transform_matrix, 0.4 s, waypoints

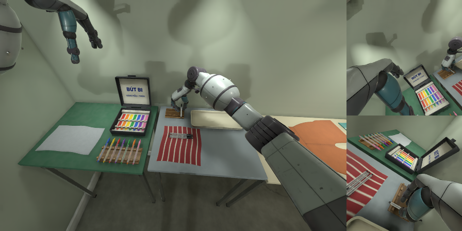R 840 3 61, 0 -17 -99, 2 99 -17, 15, tips 21 40 153, 30 75 155, 6 75 155. L 656 344 482, 0 0 -100, -100 0 0, 119, tips 21 14 152, 30 -130 154, 6 -130 154. Base. Camera 198 6 642, 70 5 -71, 7 -100 0
right matrix: -1.000 0.022 -0.002 0.840 0.022 0.986 -0.168 0.003 -0.002 -0.168 -0.986 0.061; gripper: 0.015; thumb: 0.021 0.040 0.153; index: 0.030 0.075 0.155; middle: 0.006 0.075 0.155
left matrix: 0.000 -1.000 -0.001 0.656 -1.000 0.000 0.001 0.344 -0.001 0.001 -1.000 0.482; gripper: 0.119; thumb: 0.021 0.014 0.152; index: 0.030 -0.130 0.154; middle: 0.006 -0.130 0.154
base: 0.000 0.000 0.000

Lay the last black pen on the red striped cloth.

right matrix: -1.000 0.009 0.003 0.846 0.008 0.985 -0.174 0.002 -0.005 -0.174 -0.985 0.032; thumb: 0.021 0.041 0.153
left matrix: 0.000 -1.000 -0.001 0.656 -1.000 0.000 0.000 0.344 0.000 0.001 -1.000 0.483
